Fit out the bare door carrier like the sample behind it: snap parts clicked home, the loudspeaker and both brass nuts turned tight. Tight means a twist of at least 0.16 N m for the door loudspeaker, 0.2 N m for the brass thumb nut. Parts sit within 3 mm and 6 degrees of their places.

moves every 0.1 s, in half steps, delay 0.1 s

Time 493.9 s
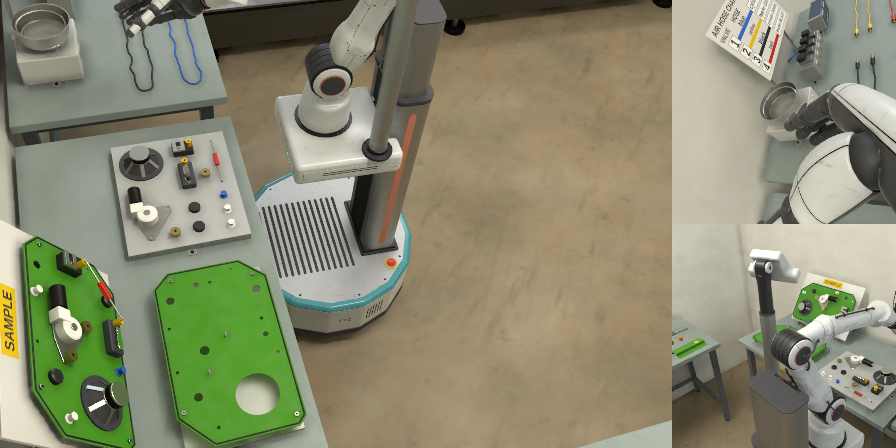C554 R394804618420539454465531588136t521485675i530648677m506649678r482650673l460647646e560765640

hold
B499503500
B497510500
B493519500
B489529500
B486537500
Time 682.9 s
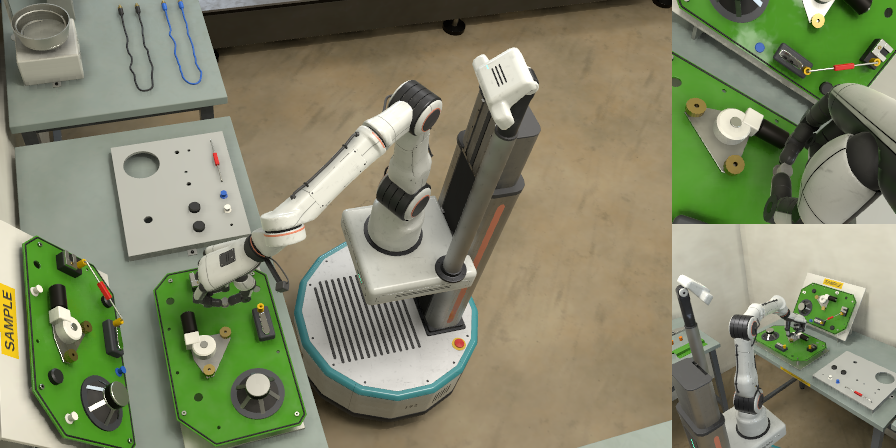C554 R468876458500600501402500481003t525548654i526581657m509564589r485561579l469560572e569790545

R505498397496494501500
R505498397496494499500
R505498397498494500500
R507498396498494502500
R507498396498494502500
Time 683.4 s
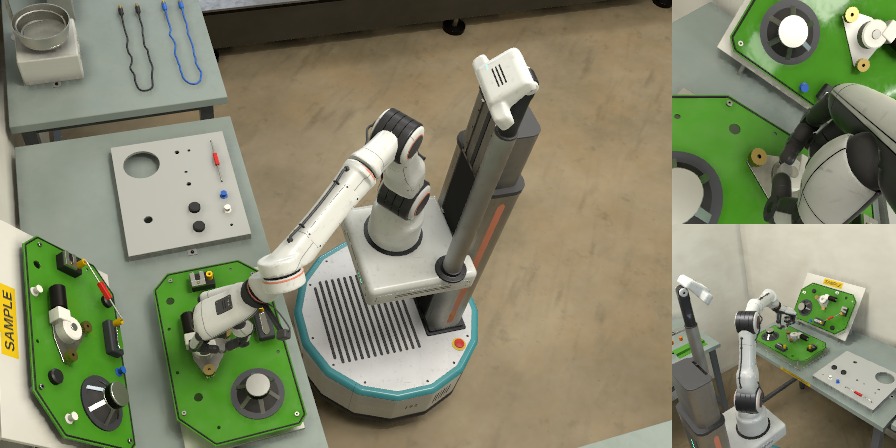C554 R469876429500600502403500476003t525548654i526581657m509564589r485561579l469560572e559795528

R503498397498494500500
R503506399496494499500
R504516401496494501500
R504534417
R505550436498496502500
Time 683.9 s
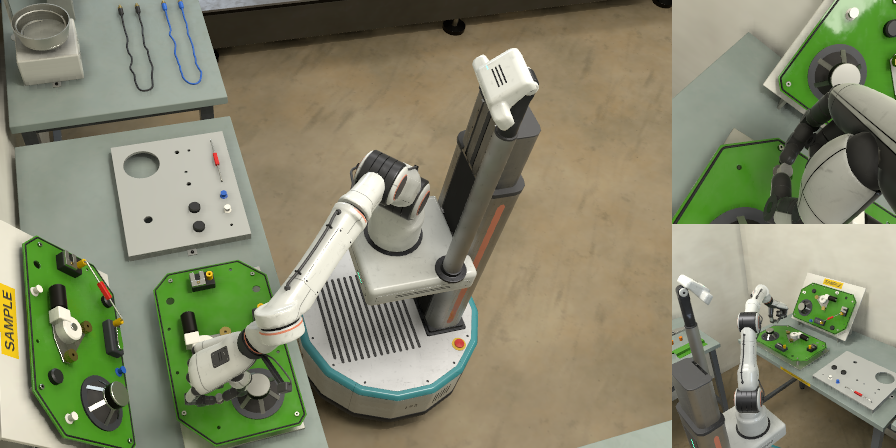C554 R471880399500600501404500471003t525548654i526581657m509564589r485561579l469560572e550811504

R502554466
R500544490
R500522502
hold
R501496504
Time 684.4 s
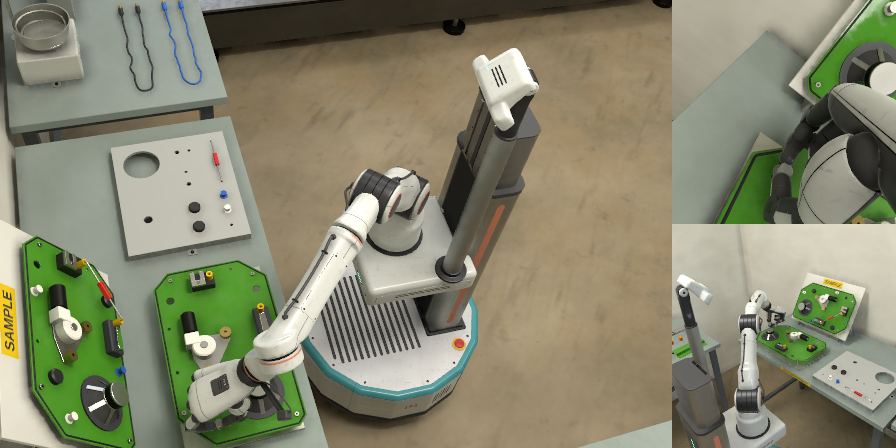C554 R471890394500600501405500470003t525548654i526581657m509564589r485561579l469560572e549814500

R501498504498500500500
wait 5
R502496502
hold
hold
hold
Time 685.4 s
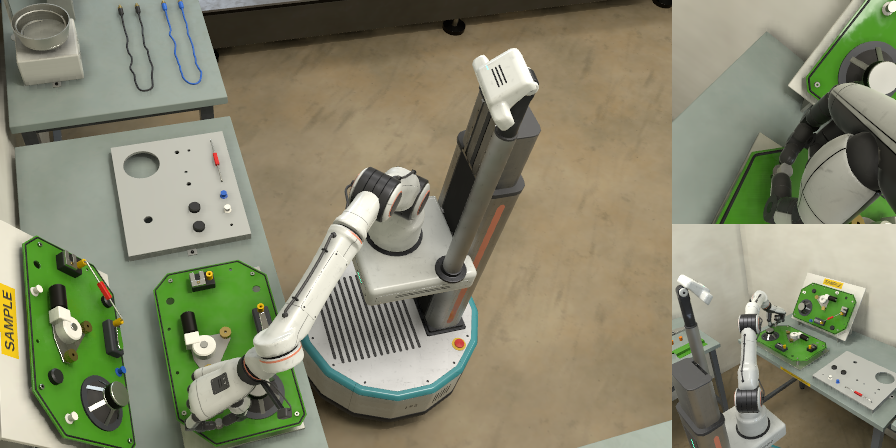C554 R471890394500600500405500470003t525548654i526581657m509564589r485561579l469560572e549814500

Rt501509496i501492496m500500501
R499502504t501510496i501490496
R499506504t502511496
R502508502i502490495m500500499
R502508502t501507497i501493496
R502508502t501504499i501495498
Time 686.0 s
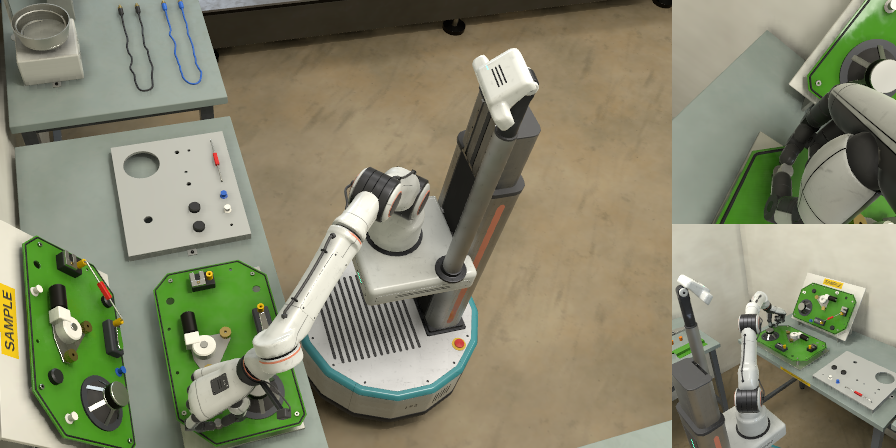C554 R471892394500600500405500470002t525549654i526581657m509564589r485561579l469560572e549814500

R502508502
R502508502
R502506502
R502506502
R502508502
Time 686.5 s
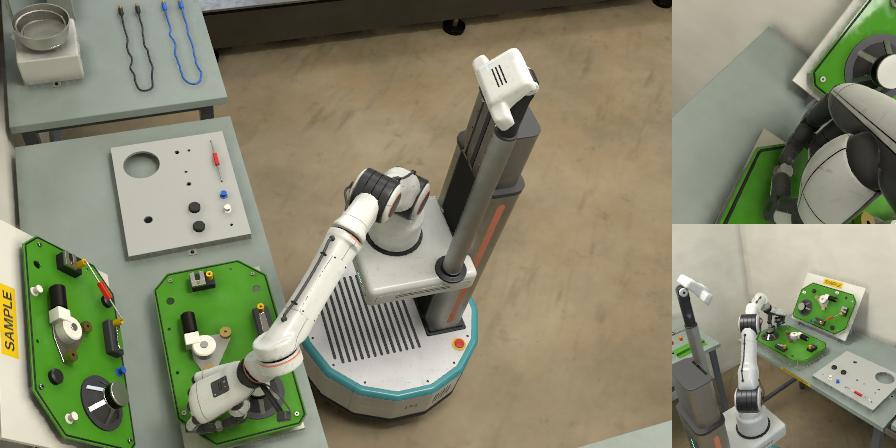C554 R471894394500600500405500470002t525548654i526581658m509564589r485561579l469560572e549814500

R502510502
Rt500506498i501494497
R503508505t500507497i501493496
Rt500508497i501492496
Rt501509497i502491496
Rt501510497i502490496
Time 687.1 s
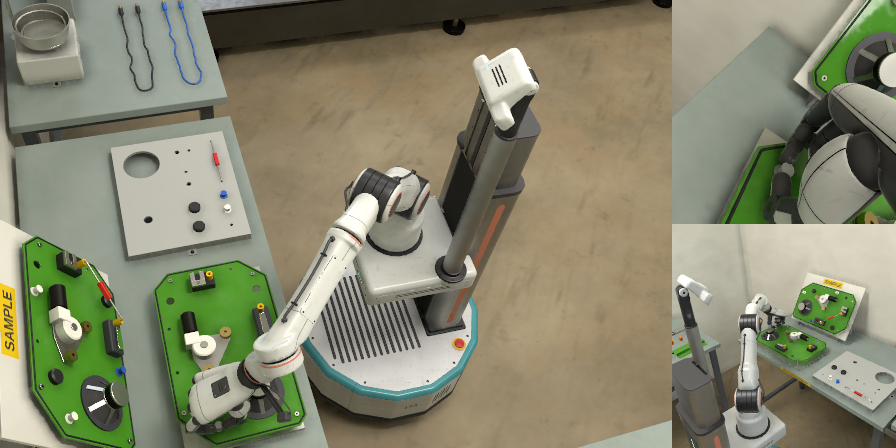C554 R471895394499600500405499470002t525549654i526581656m509564589r485561579l469560572e549814500

R502506502t501505498i501495498
R502502502t500499500i499500500
Ri500501500
Rt500498500i500502500
Rt500498500i500502500
Rt500497500i499503500
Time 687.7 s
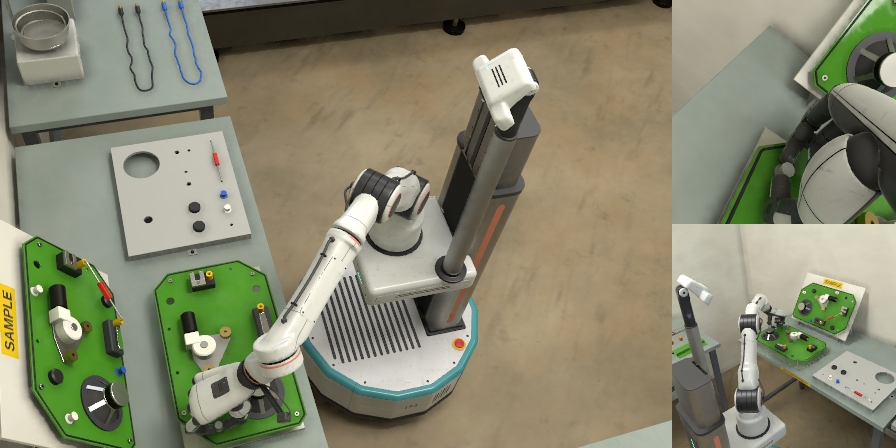C554 R471895394500600500405500470005t525546654i526582656m509564589r485561579l469560572e549814500

R501484504t500495500i499509500m500499506r500497504l501497503
R501454504t500497500i499510501m500499508r501496505l500498504
R501428518500502500500t500498501i499506501m500499508r501496505l501496505
R499418542m500500508r500499508l501499506
R496430570500504500500i500499500m500499508
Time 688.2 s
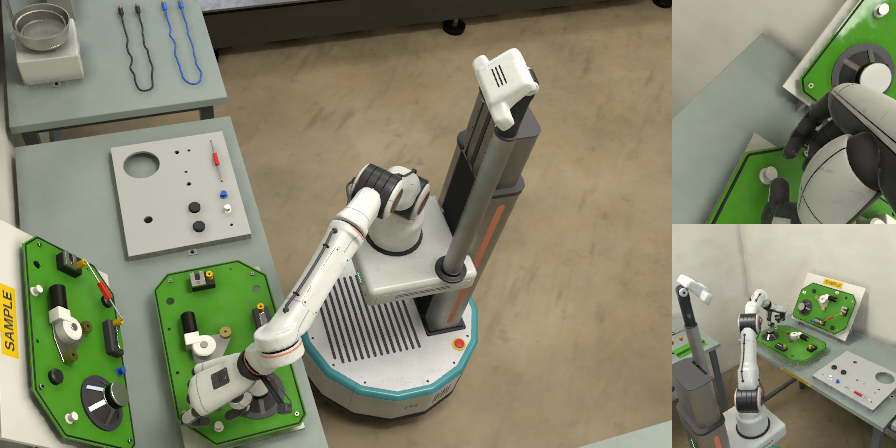C554 R471885397500600500404500470014t525542655i524592657m509562598r486557585l469556577e549812502

R495452592500504500500m500500506r500501505l501500505
R493476604500504500500r500500503
R492490608502504500500r500500503
R494496610502506498500l500500502
R494498610502506498500
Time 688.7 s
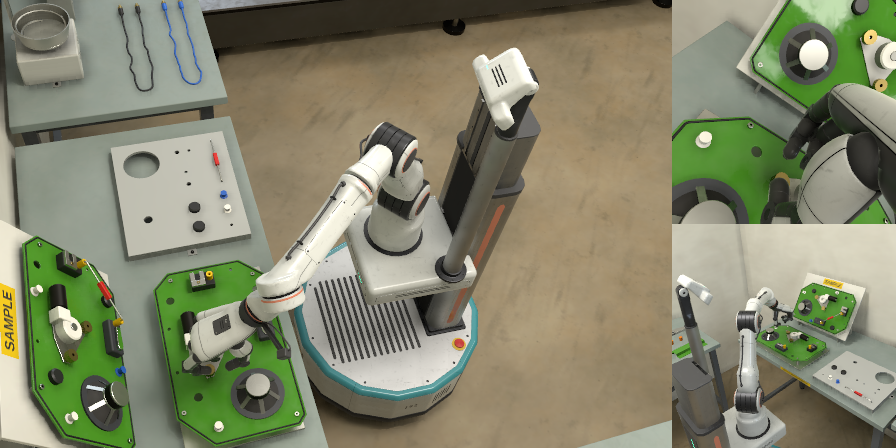C554 R469876426499600499403499475014t525542655i525592657m509562605r486557594l470555584e557797525

R496498609502506498500
R496498611502506500500m500500501
R496498609502506500500
R494498610
R494498610502506498500
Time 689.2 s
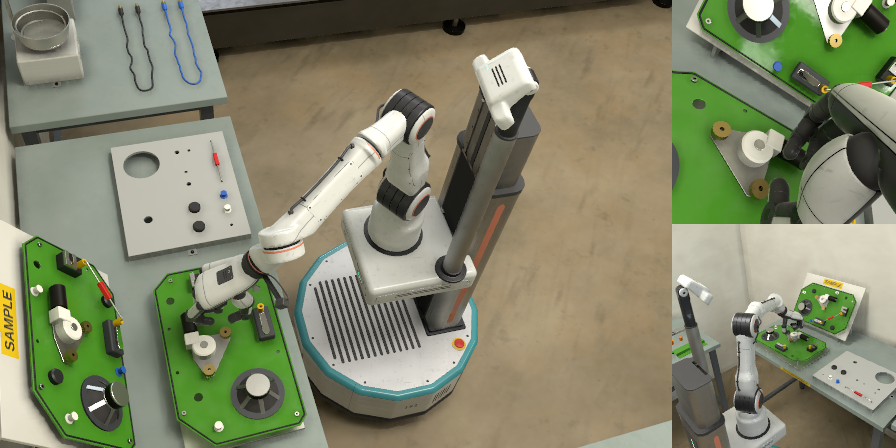C554 R467876455499600499402499479014t525542655i525592657m509562605r486557594l470556585e567791543

R494498608502506498500
R494498608502506500500
R494498610502506500500
R494496610502506500500
R492496608502506500500
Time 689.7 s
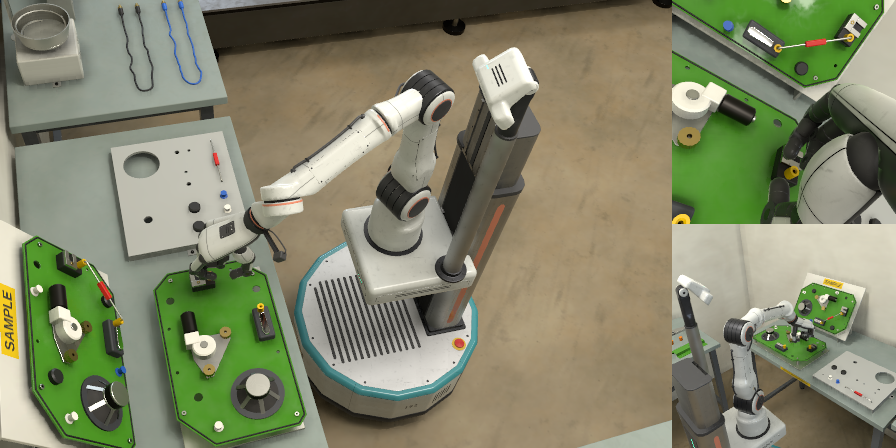C554 R465876482499600499401499484014t525542655i525592657m509562605r486557594l470556585e576789554

R492498608502506498500
R492500610504506499500
R494498608504506501500
R494498607502506500500
R492498608502506500500
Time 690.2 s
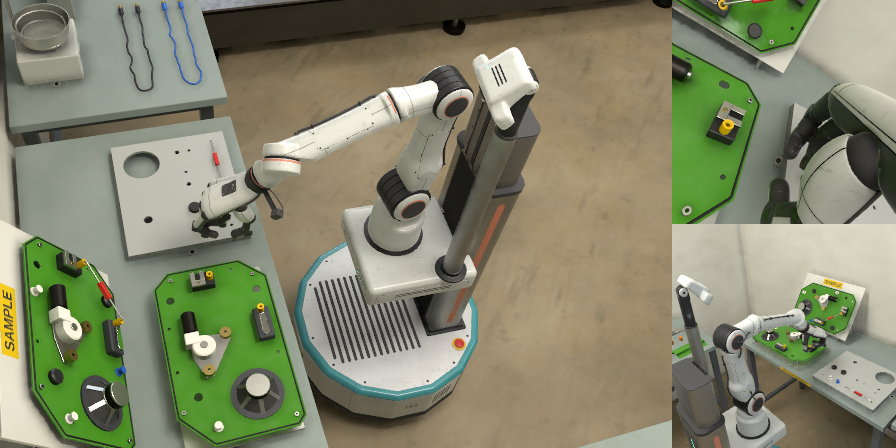C554 R463876515499600499401499489014t525542655i525592657m509562605r486557594l470556585e590790559

R492500608502506500500
R492508606
R492518606504504501500
R495538592504506499500
R496560570
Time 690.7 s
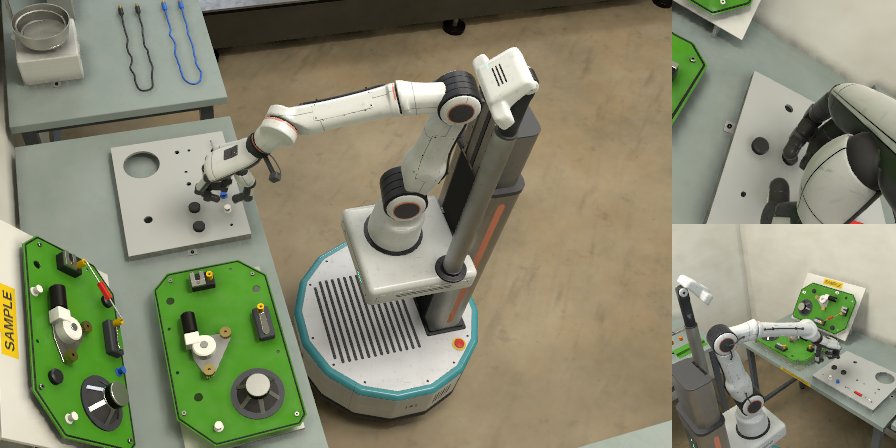C554 R461879541499600499400499493014t525542655i525592657m509562605r486557594l470556585e594791556

R497566542502504500500
R499556518
R501536504
R502518498
hold
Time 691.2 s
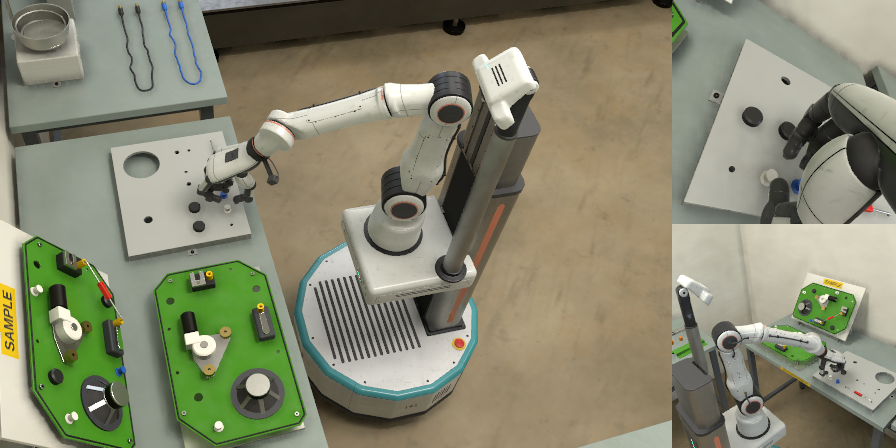C554 R461893549500600500400500495014t525542655i525592657m509562605r486557594l470556585e589790555

R500498500
hold
R500506502
R500522502
R500530500
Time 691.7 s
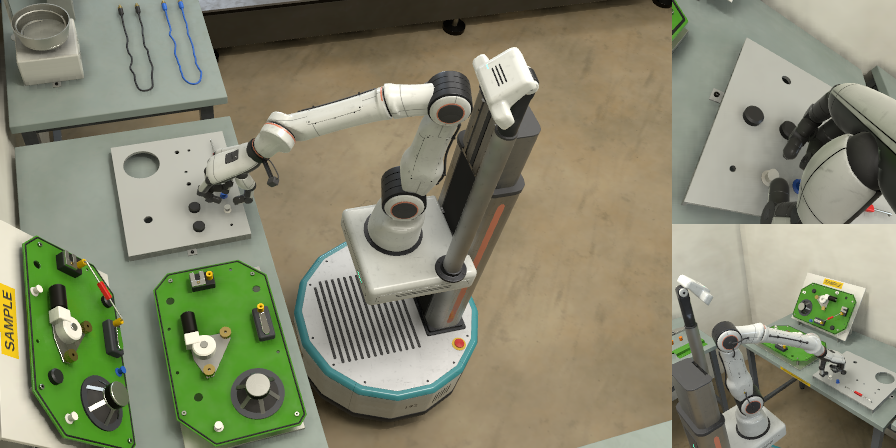C554 R461894549499600500400499495014t525542655i525592657m509562605r486557594l470556585e589790555

R500530500
R500522500
R500516502
R502512500t499505500i500495500
R500508500
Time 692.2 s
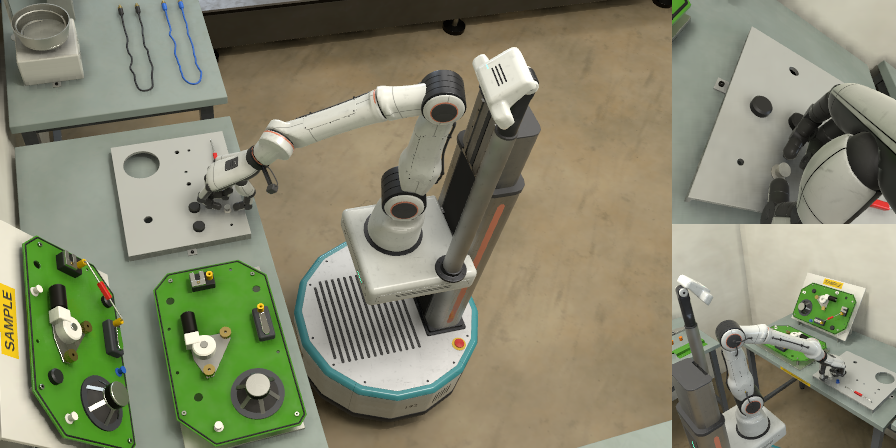C554 R461901549500600500400500495013t525542655i525591657m509562605r486557594l470556585e585789555

R500502500t500504500i501495500
Rt500502500i500495500
Rt500502500i500495500
Rt500503500i500495500
Rt500500499i500499500
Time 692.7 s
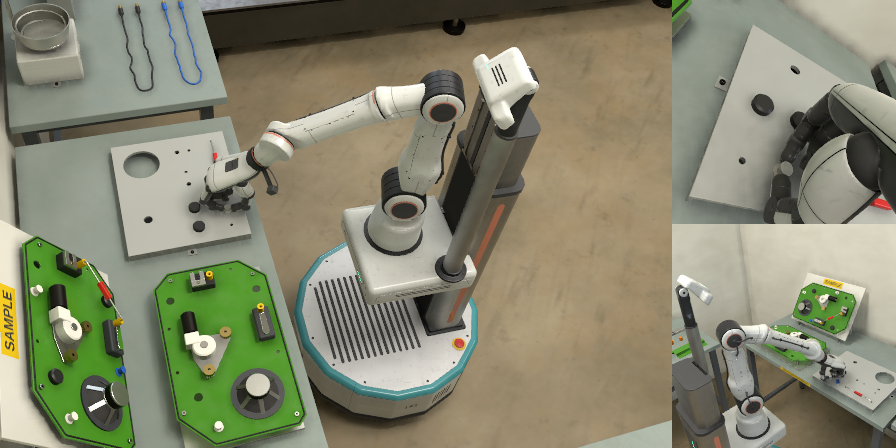C554 R461901548499600500400499495004t524548655i525584657m509562605r486557594l470556585e585789555

Rt500501498i500498498m500500499r500500499l501500499
Rt501503498i501496497m500500496r500500496l501500497
Rt501505498i501494497m500499495l501501496
Ri501495498m500500495r500500496l501501496
Rt501506498i501495498m500500495r500500496l501501496
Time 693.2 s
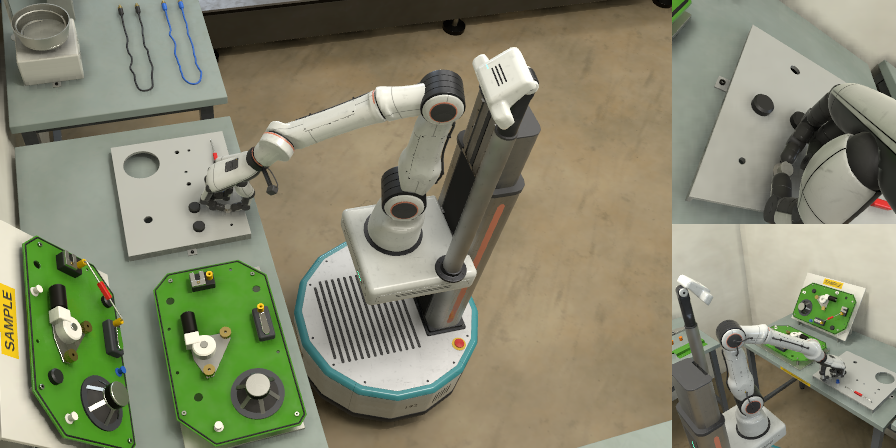C554 R461901548499600500400499495002t524548654i526582656m509561601r486557590l470556581e585789555

Rm500500496r500500496
Rm500500496r500501496l500501497
Rm500500496r500501496l500501497
R500502500m500500496r500501496l500501497
Rm500500496r499501496l500501497
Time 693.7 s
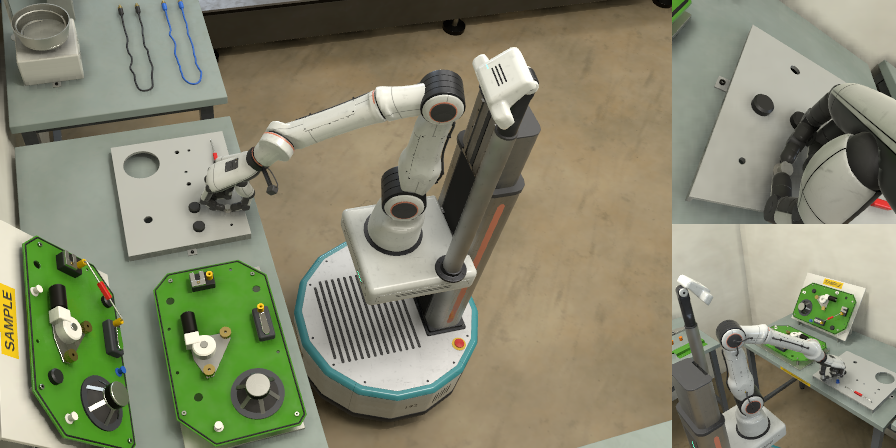C554 R460902548499600500400499495002t525549654i526582656m509562593r486558583l470558575e585789555

hold
Rm500502498r499502498l500501498
hold
R502496500
R502482498m500501499r500502499
R500466498
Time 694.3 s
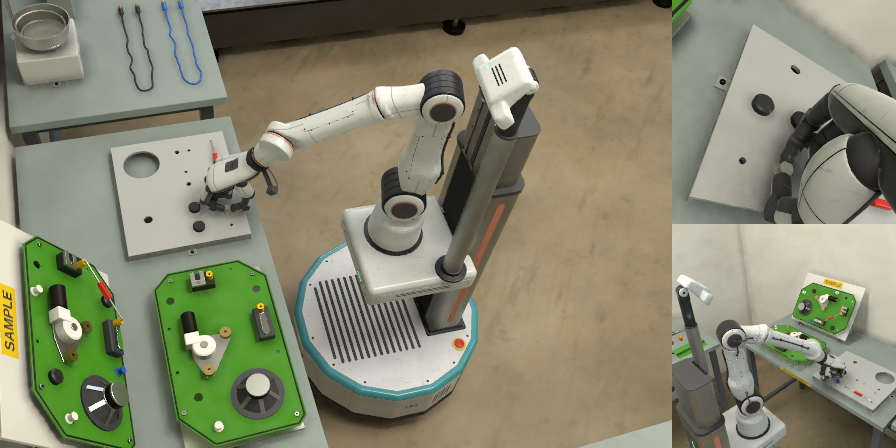C554 R461901548499600500400499495003t525549654i526582656m509564590r485560580l469559573e585789555

R500448498500494500500
R499434494500488500500
R492420476500478500500
R488418453500470498500
R482432428500466498500
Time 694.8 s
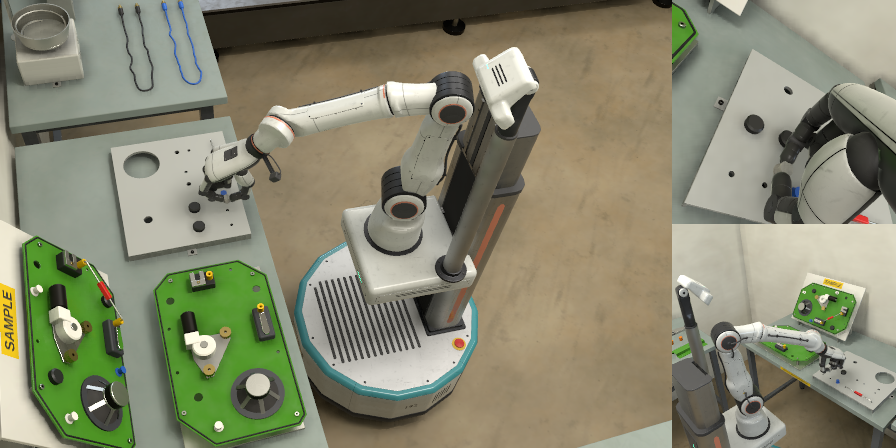C554 R460884545499600500401499483003t525549654i526582656m509564589r486561580l469559572e590790555

R476456411498464498500
R474480402498462500500
R474492404498464500500
R476498405496464499500
R475498407496462499500
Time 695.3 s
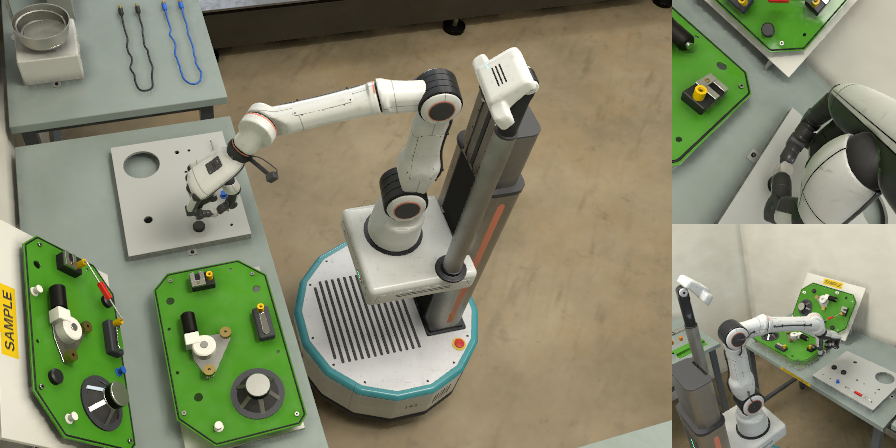C554 R453876520500600502412501452003t525549654i526582656m509564589r486561580l469559572e578789555

R475500409496462501500
R475500407496464501500
R477500409496464499500
R477498409496462501500
R477500407496464501500
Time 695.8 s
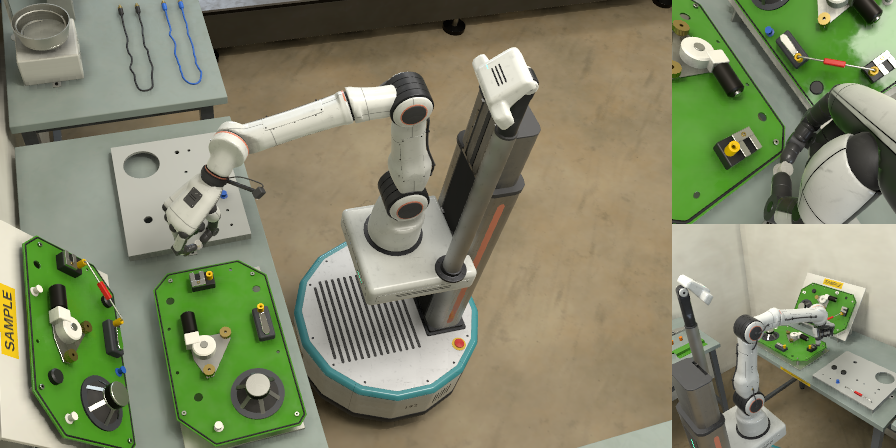C554 R447876498500600501432501427003t525549654i526582656m509564589r486561580l469559572e563790551

R477500405496464499500
R476500403496462499500
R476502403496464501500
R476510403498466502500
R476522401498466502500
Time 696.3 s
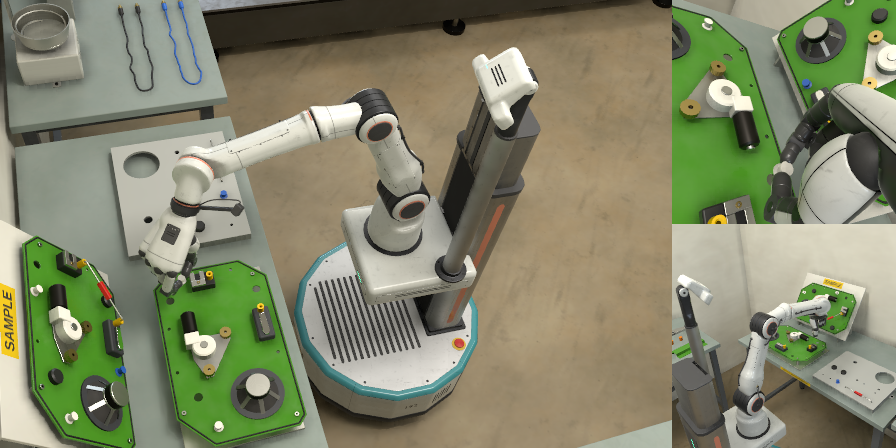C554 R440876469500600501464501407003t525549654i526582656m509564589r486561580l469559572e539800538

R479542417496468499500
R486558439496474499500
R492560466496484501500
R498546489496494501500
R500524502
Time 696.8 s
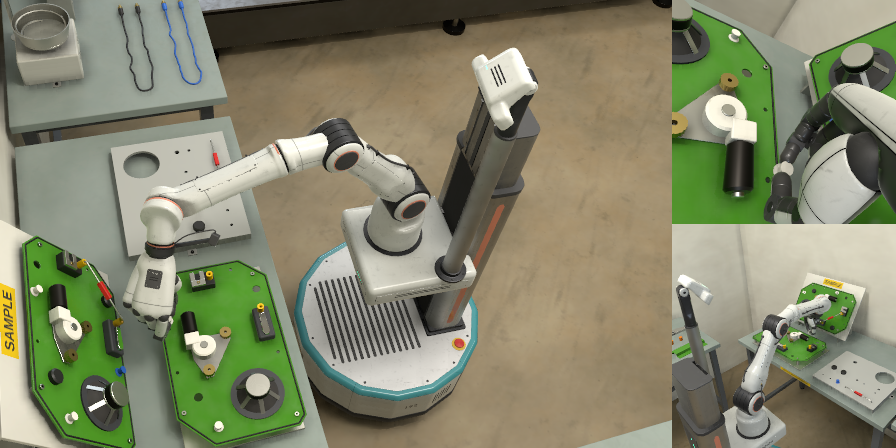C554 R436888452500600501487501401003t525549654i526582656m509564589r486561580l469559572e526810530

hold
hold
hold
hold
hold
hold
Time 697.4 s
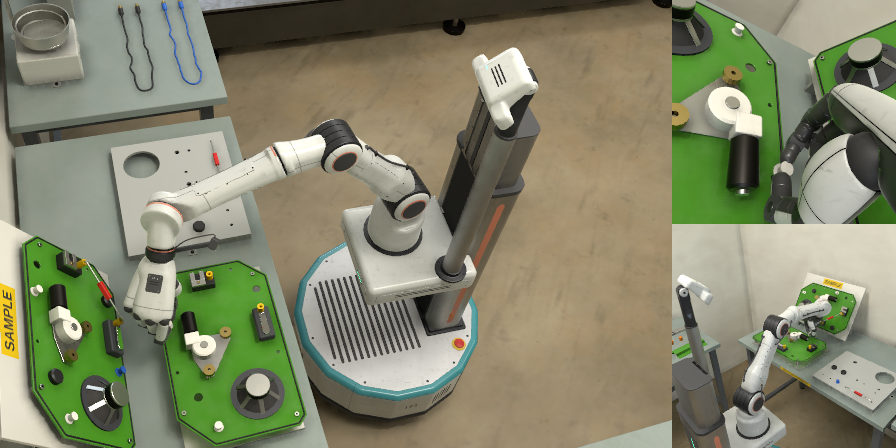C554 R435891452500600499487499401003t525549654i526582656m509564589r486561580l469559572e526810530

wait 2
R499500504t501508497i501492497
R499502504t501509496i501491496
R499504504t501510496i502490496
R502508502
R502508502
R502508500
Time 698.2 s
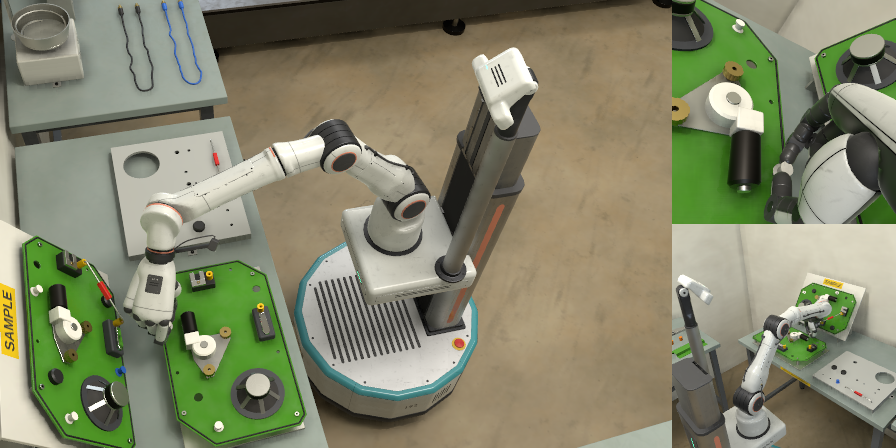C554 R435893452500600500487500401002t525549654i526581657m509564589r486561580l469559572e526810530

R500508502
R502508502
R502506502
R502506502
R502508502
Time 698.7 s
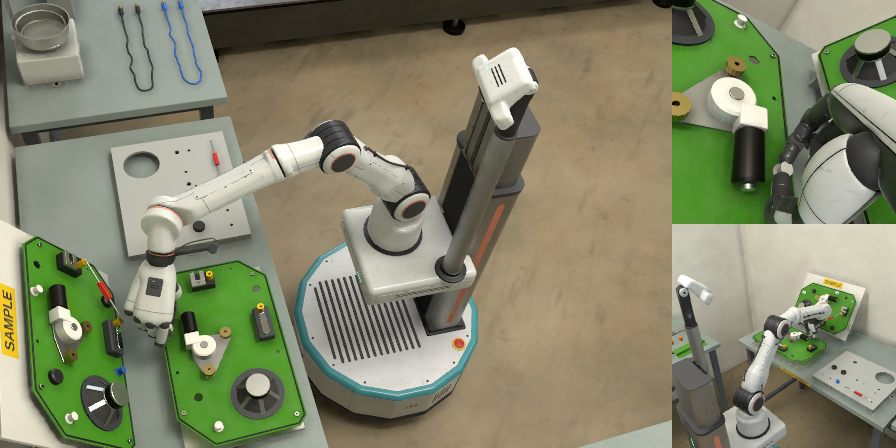C554 R435895452500600499487499401002t524549654i526581656m509564589r486561580l469559572e525810530

R502512502
R502512502
hold
R502498502500500500500
hold
hold
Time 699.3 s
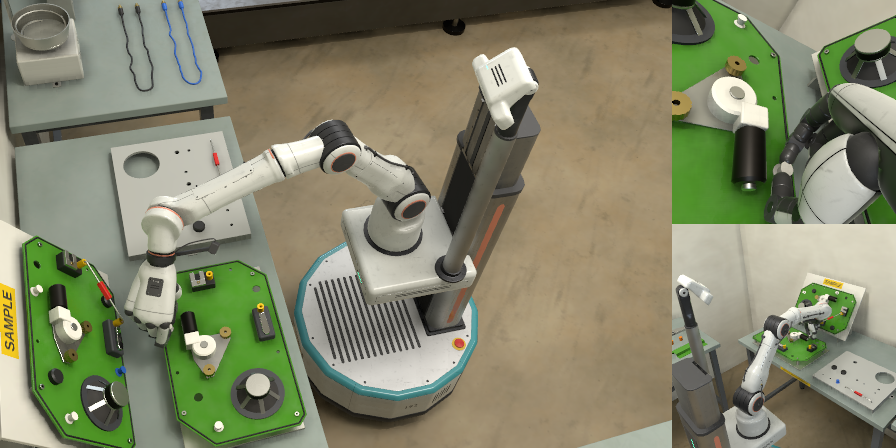C554 R435895452500600499487499401003t524549654i526581656m509564589r486561580l469559572e526810530

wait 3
R500500502502498500500
R500498502t501505498i501496498
Rt500499500i500500501
Ri500501500
R502498502t500499500i500502500
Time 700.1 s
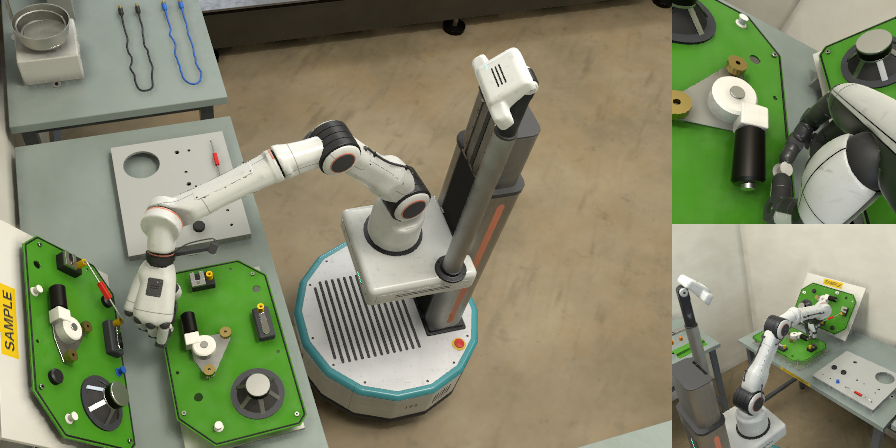C554 R435895452500600500488500401005t525547654i526582657m509564589r486561580l469559572e525811530

Rt500498500i500502500
R502492502t500497500i499503500
R502468502500502500500t500494500i499507500m500498507r500500504l500499502
R503442509500506500500t500499500i499503500m500499508r500500506l501497508
R508424528500514500500t500497500i499505500m499500508r500498505l500498506
R511424553500522500500t500499500m499500508r500497508l500499503
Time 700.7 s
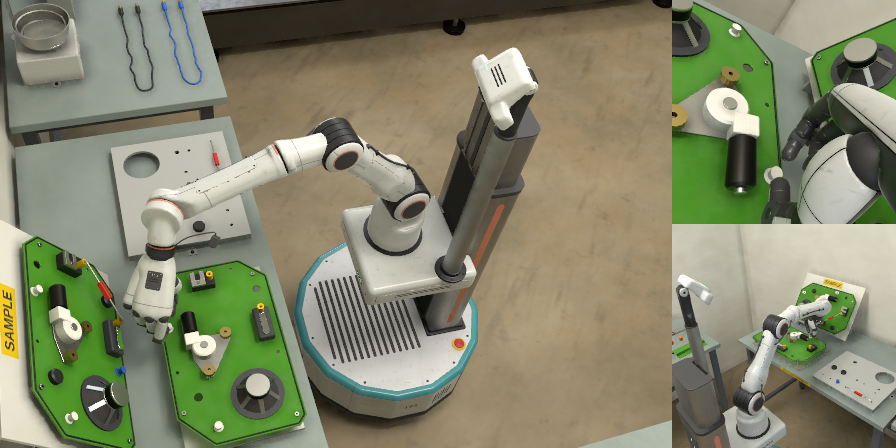C554 R436885455500600500482500402012t525543654i525589657m509563597r486560585l469557578e529807532

R517442578500528500500t500499500m500499507r500497505l501498504
R521466595500530500500m500500503r500500503
R519486603500532500500m500500503r500500503l501499504
R519494605500534498500
R521498603502534498500l500501502
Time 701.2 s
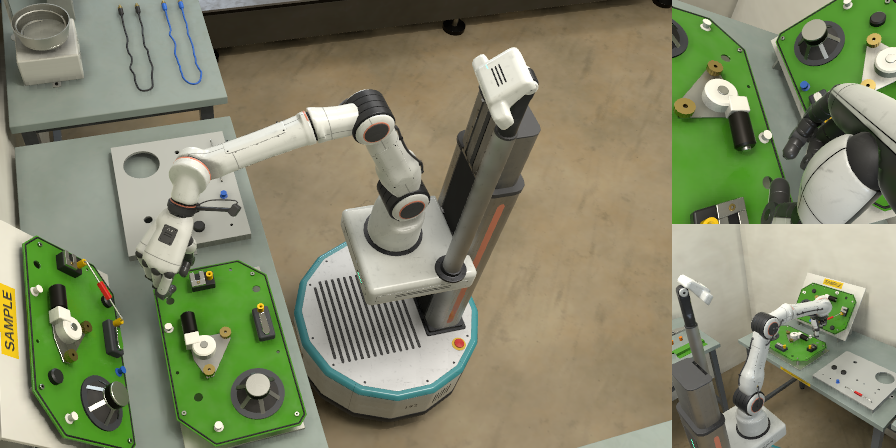C554 R440876476499600499457498410014t524541654i525592657m509562604r486558592l470555583e544797542

R522498599502534500500m500500501r500499501
R522500599502534500500
R521502595504534499500
R519500594504534499500
R521498595502534498500
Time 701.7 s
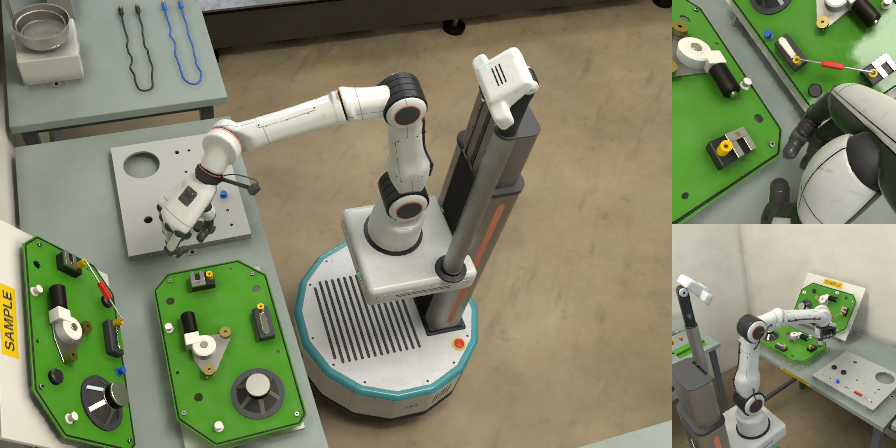C554 R445877503499600499430499429014t525542654i525592657m509562605r486557594l469556585e562791551

R521498595502534498500
R519500594504534499500
R518500596504534499500
R520498599504536499500
R522500601502534500500
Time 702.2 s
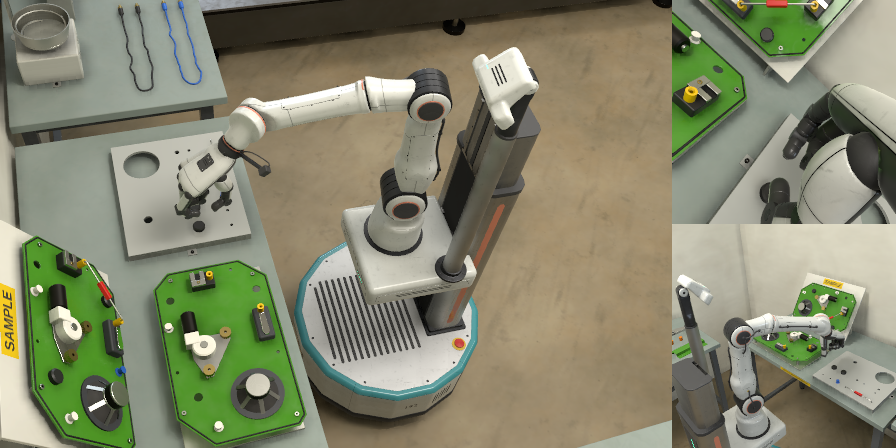C554 R450876529499600499410499456014t525542654i525592657m509562605r486557594l469556585e577789555

R521504603502534498500
R521516603504532499500
R521530595504530499500
R516548576504528499500
R509562552504524499500
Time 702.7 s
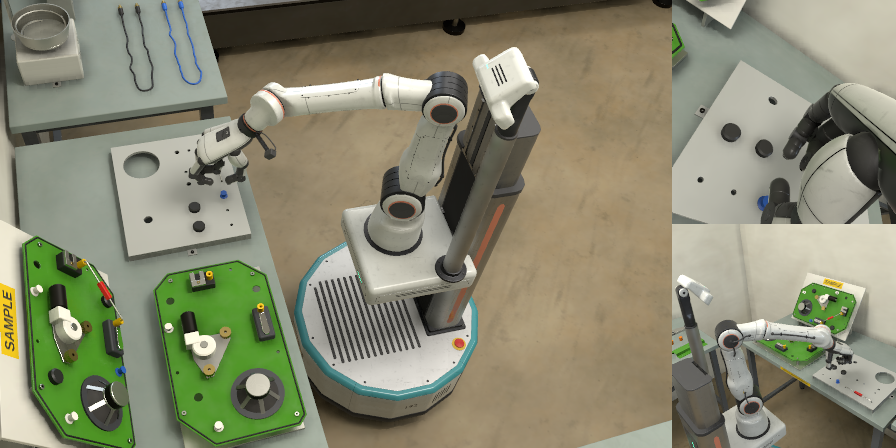C554 R456881555499600498401499485014t525542654i525592657m509562605r486557594l469556585e587790554

R506560527504514499500
R502550511504506499500
R500528502
R500508500
hold
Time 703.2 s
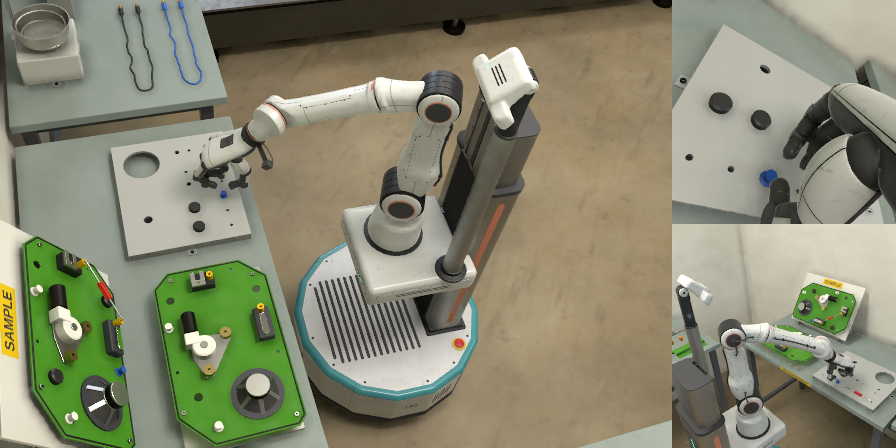C554 R457893561500600500400500495014t525542654i525592657m509562605r486557594l469556585e584789554

hold
hold
hold
R500500498
hold
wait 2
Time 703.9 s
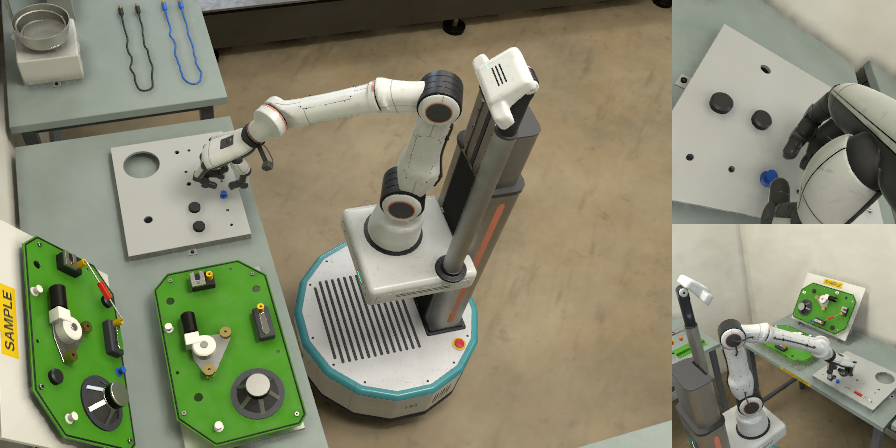C554 R457893560500600501400500495014t525542654i525592657m509562605r486557594l469556585e584789554

R500514500
R500528500498502500500
R502532500
R502526500500500502500
R500518500
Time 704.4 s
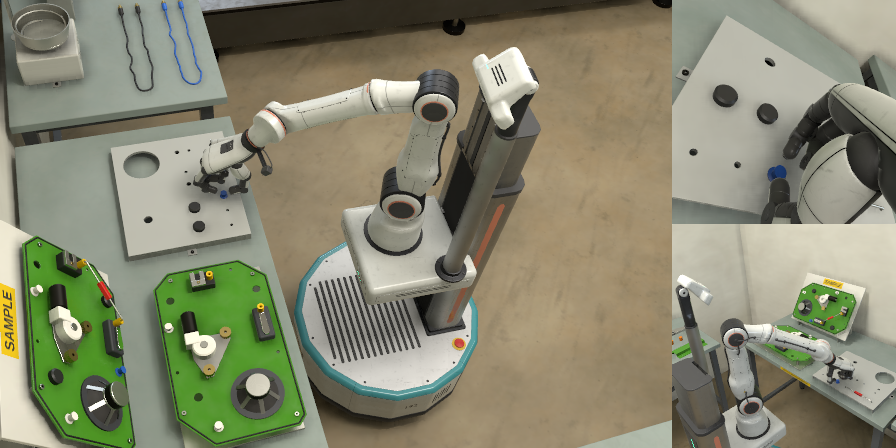C554 R457899560500600500400500495014t525542654i525592657m509562605r486557594l469556585e581789554

R500514500t500503500i500497500
R500508500t500505500i501495500
R500504500i501495500
Ri501495500
R500500500t500502500i500495500
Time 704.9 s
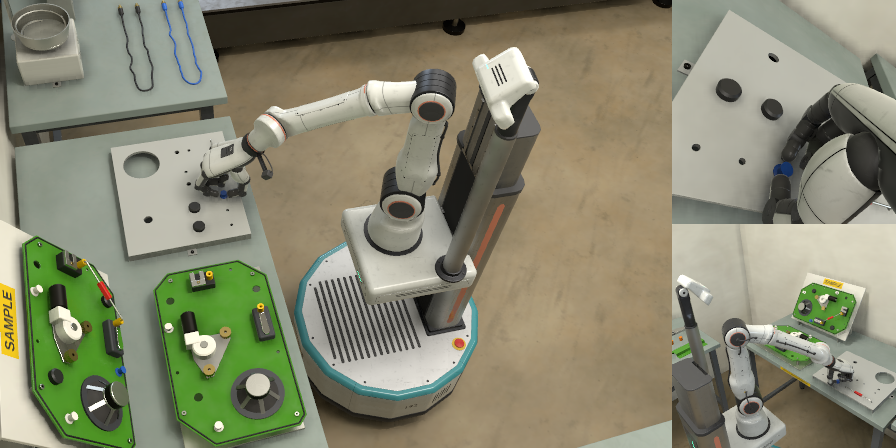C554 R457902560499600500400499495007t525546654i526587657m509562605r486557594l469556585e580789554

Rt500502500i500495500
Rt500503500i500495500
Rt500499500i500499499
Rt500501499i500498498m500500499r500500499l501500499
R502500500t501504498i501496497m500499495r500500496l501500496
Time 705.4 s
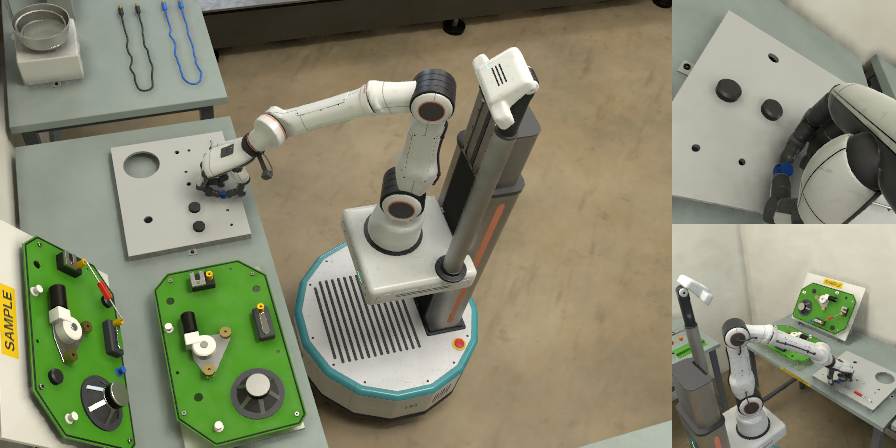C554 R456902560499600500400499495004t524547655i526582656m509562605r486557593l470556584e580789554

Rt501506498i501495498r500500496
Rm500500495r500500496l501501496
Rt500504499i500496499m500500495r500500496l501501496
R500496500t500502499i500498499r500501496
R500482500m500500496r500501496l500501497
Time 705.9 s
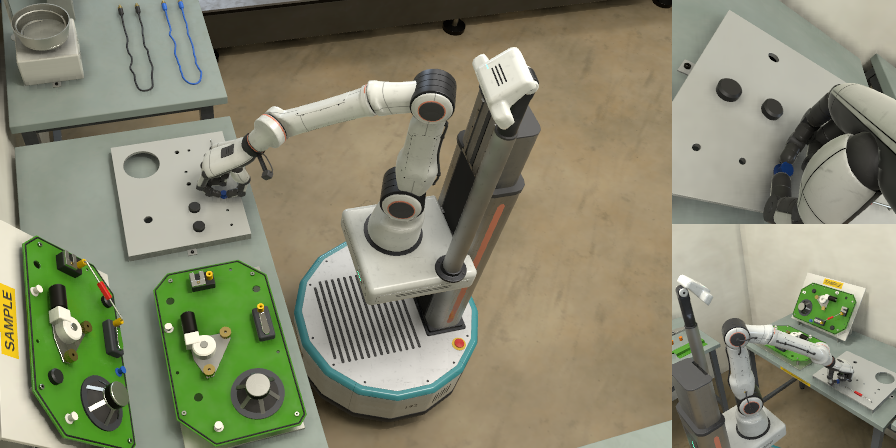C554 R457901560499600500400499495002t525548654i526582656m509561597r486557586l470557578e580789554

R502466500m500501497r499502498
R502448498
R499432492500498500500
R496422473t500503499i500497499
R494416450500496498500m500501499r500501498l500500499
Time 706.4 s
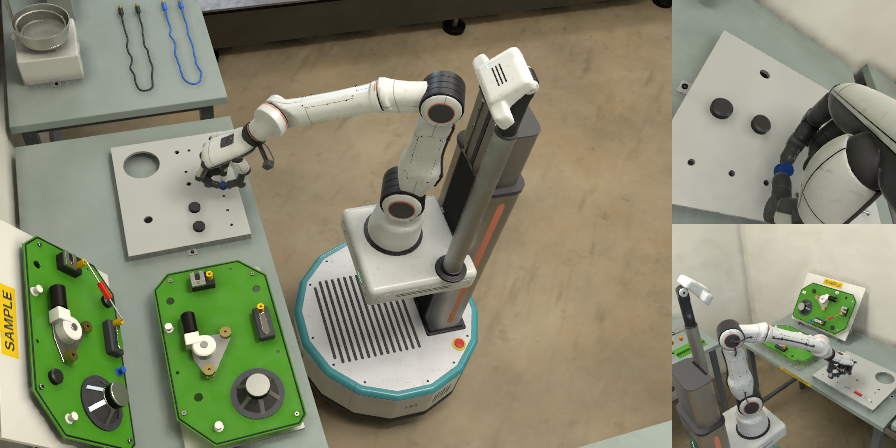C554 R456889559499600500400499494003t525548654i526582656m509562594r486558584l470558576e585789554

R494434426500494498500t501504499i501496499m500501498r500501497l500501498
R493456408500494500500t501505498i501495498m500501497r500501497l500501497
R495480396498494500500m500501497r500501497
R500494391498494500500i501495497r500502498
R508500392498494500500t501506498i501494497
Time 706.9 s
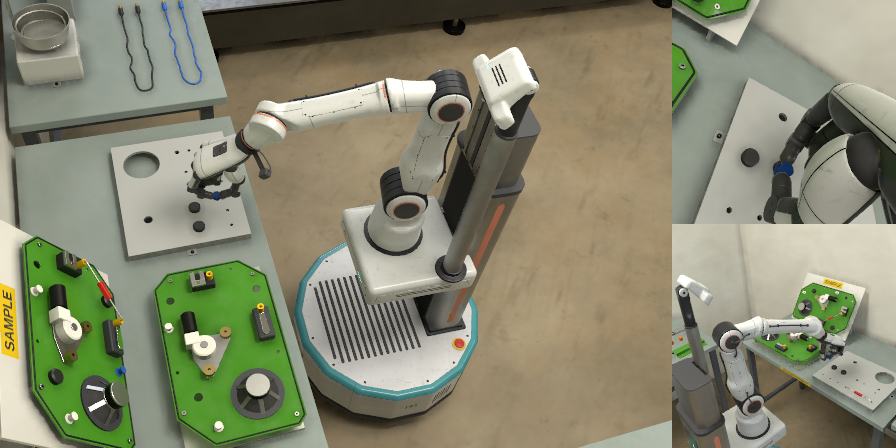C554 R455876532499600501401499489003t525548654i526581656m509564590r486560580l469559573e587790556

R514500393498494500500m500500499l500501499
R518500393498492500500
R522500392498492500500
R530500395496494499500
R535500398496494499500
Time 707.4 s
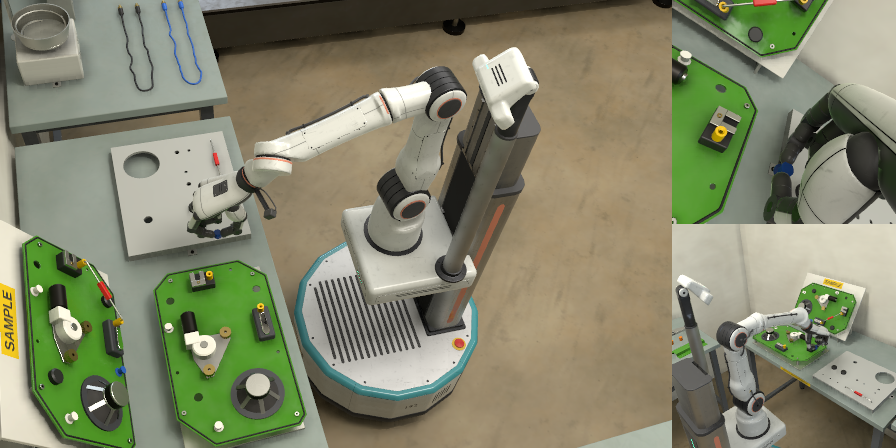C554 R460876506499600502401499484003t525548654i526581656m509564589r486561580l468560572e584789557

R537500401498492500500
R541500399498492500500
R545500402496494499500
R550500407496494497500
R556502410498492498500
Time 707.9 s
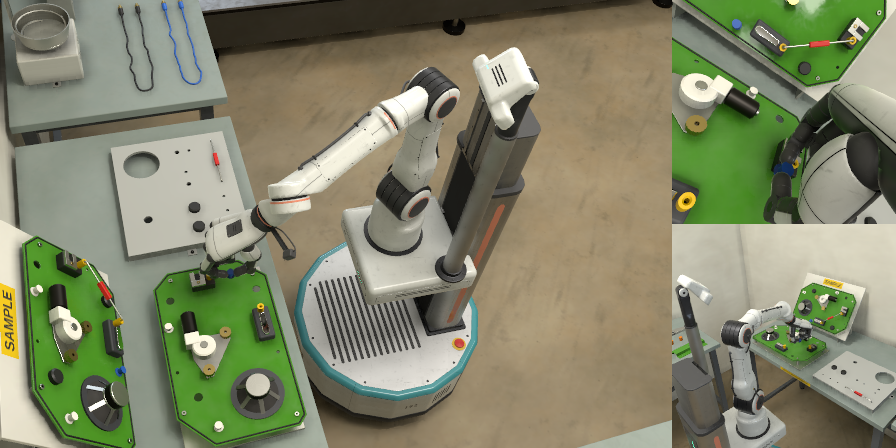C554 R472876476499600501402499478003t525548654i526581656m509564589r486561580l468560572e578789555

R559502413498492498500
R563500413498494498500
R567500416498494500500
R570506421498494500500
R571518427498494498500
